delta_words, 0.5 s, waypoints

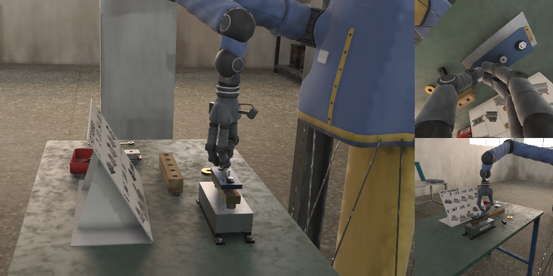R 67 447 1300, 0 100 0, -49 0 -87, 0, tips 0 -11 176, 15 4 176, -15 7 176. Base. Camera 604, 2 29 96, 100 -5 0

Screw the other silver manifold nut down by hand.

R left 1 near 1 cw 4 open 18t500490501i500516502m500511501 B500500500
